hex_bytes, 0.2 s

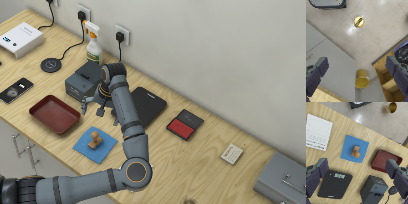R -104 1149 947, -22 98 0, -95 -21 21, 106. L -859 1207 840, 0 100 0, -99 0 -15, 106. Camera 1431, 5 74 67, 100 -7 0

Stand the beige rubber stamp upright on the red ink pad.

66780C9B75D392FD080017FC7FD800800800800000
